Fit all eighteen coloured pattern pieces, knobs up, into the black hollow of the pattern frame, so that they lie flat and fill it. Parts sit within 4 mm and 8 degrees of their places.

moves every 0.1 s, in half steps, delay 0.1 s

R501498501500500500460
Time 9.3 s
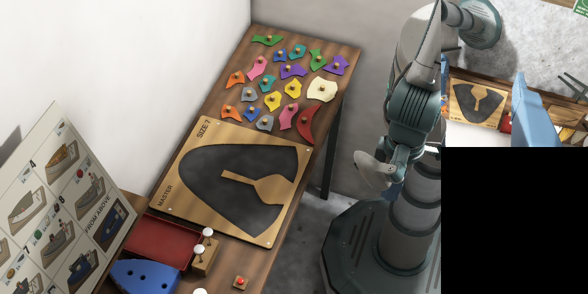C551 R574756420500600500460500408090e605618472

R499500507500500500460
R496504516500500500460
R486512531500502500460
R475520548500502500462
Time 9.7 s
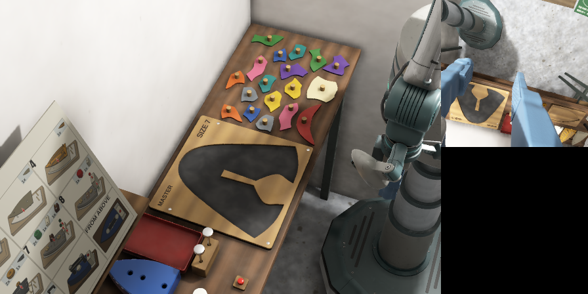C551 R573757422500600500460500408052e604618472

R466526565500502500500
R459530575
R457532581499504501500
R457532581
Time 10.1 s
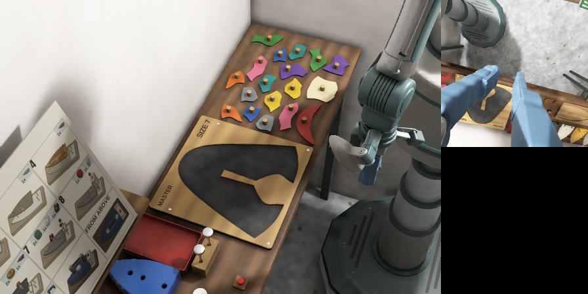C551 R565764436501600500459500409026e598619475

R461534579501502501500
R464538577501502501500
R462538575501504501500
R459538578
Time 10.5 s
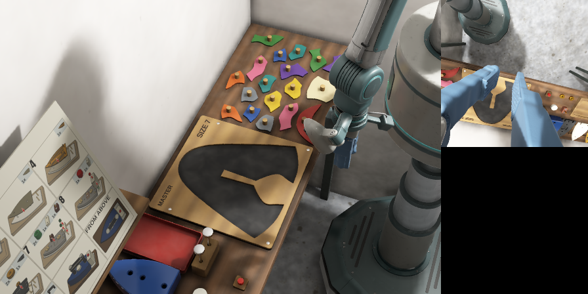C551 R556772453501600499457499410026e588621480

R458536579501502501500
R458532579501504501500
R458530579
R460532581501502501500
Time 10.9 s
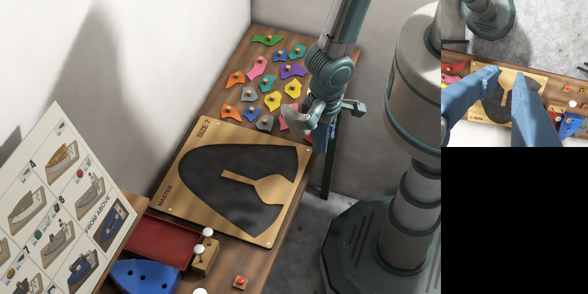C551 R546780470501600499454500411026e576626486

R464532577501502501500
R468526567
R476520550503502503500
R486512534
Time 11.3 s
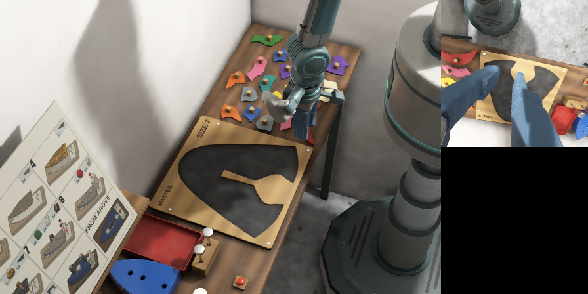C551 R538787486501600499453500412026e565631495

R493506518
hold
hold
hold
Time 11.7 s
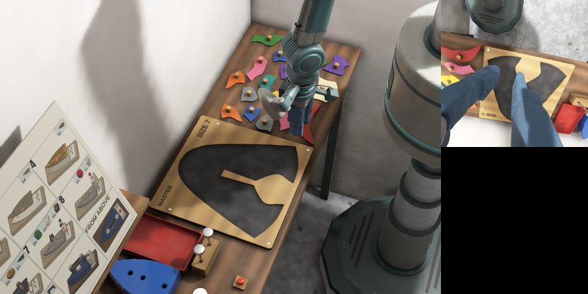C551 R536789489500600500453500412026e563633497

hold
hold
R504496501
R504494501
hold
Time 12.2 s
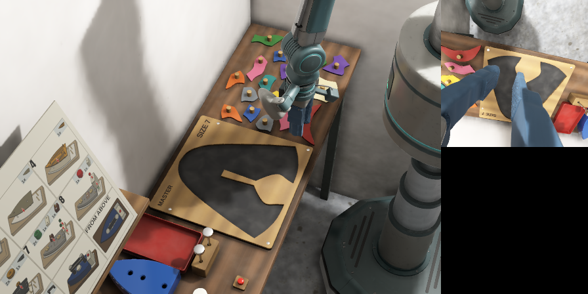C551 R536789489500600500453500412026e563633497

hold
hold
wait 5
R500504508500504500495
R496514518500506500500
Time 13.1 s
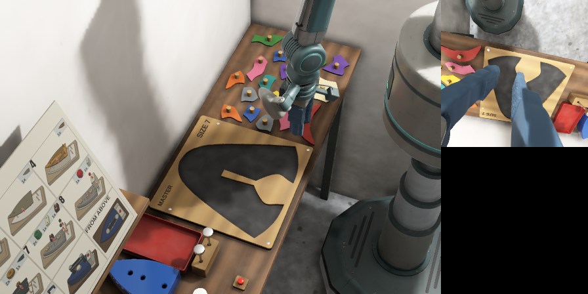C551 R536789489500600500452500412026e563633497

R489526534500510500500
R483536548499516501500
R478546560499520501500
R475554568500522500500
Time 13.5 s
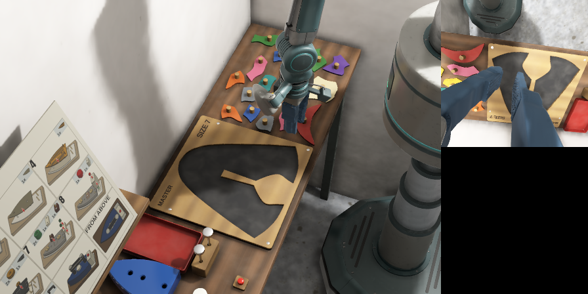C551 R533796497500600500444500417021e557638501

R474556569500522500500
R475556571501522501500
R475558571501522501500
R474560569501524501500
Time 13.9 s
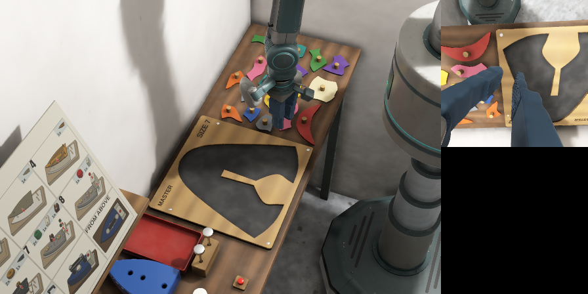C551 R527809513501600500431500428021e547649512

R471558569501524501500
R471554567501522501500
R476548561500520503500
R483540551500516503500
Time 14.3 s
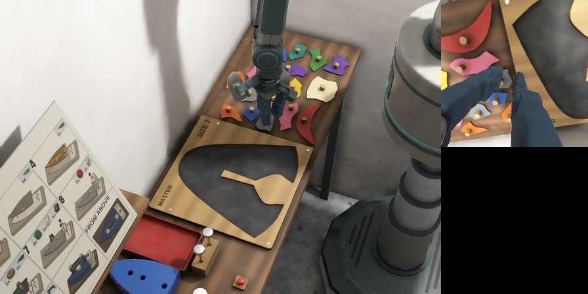C551 R520822527501600500420501441021e539662524

R489528537501512501500
R496518524501508501500
R500508511
hold
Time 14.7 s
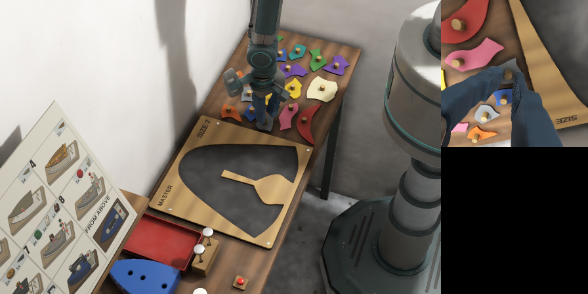C551 R518828534500600500415500447021e537670532

hold
R501498501
R503502503
R504504504
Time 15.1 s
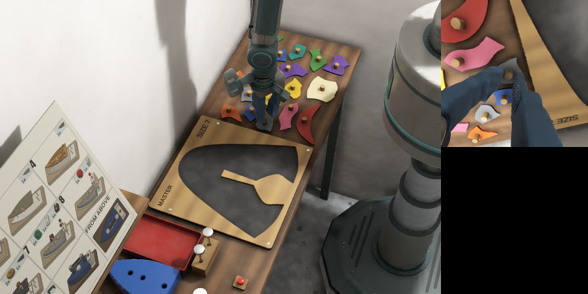C551 R518828535500600500415500447021e537670532

R504508504
R504510504
R504510501
R504508501
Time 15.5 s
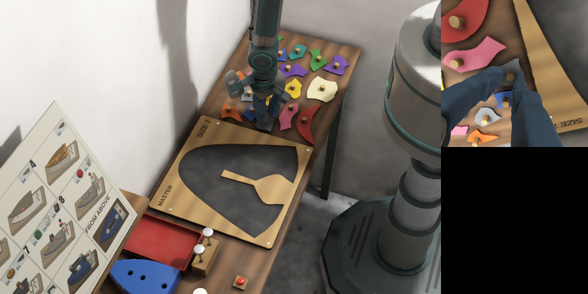C551 R518831535500600500415500447021e536672533

R503498500
hold
hold
hold
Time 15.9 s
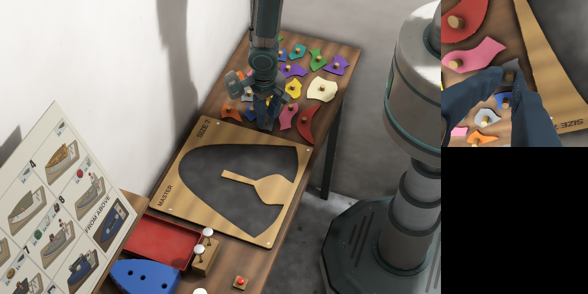C551 R518831535500600500415500447021e536673533

hold
R501496501
hold
R501498501
hold
R501500499
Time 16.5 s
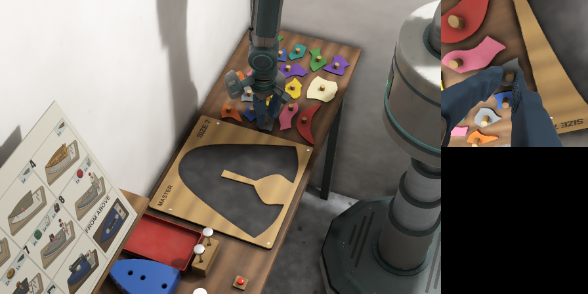C551 R518831535500600500415500447021e536673533

R501500499
R501502501
R500506503
R501506501
